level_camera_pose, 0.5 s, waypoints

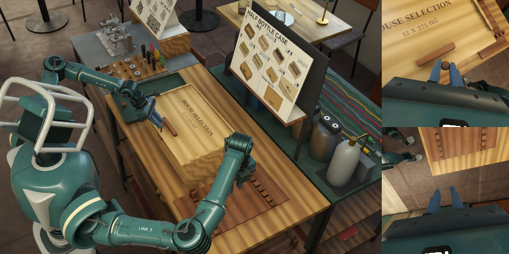R 137 1099 797, 0 100 0, 87 1 50, 24. L -138 1267 1257, 56 82 -11, -19 0 -98, 20. Base. Camera 1483, 0 72 70, 100 0 0
R534775449500600500587501550024 L465817564556582489481500402020 B500500500

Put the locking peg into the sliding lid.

L466818564556582489481500402011
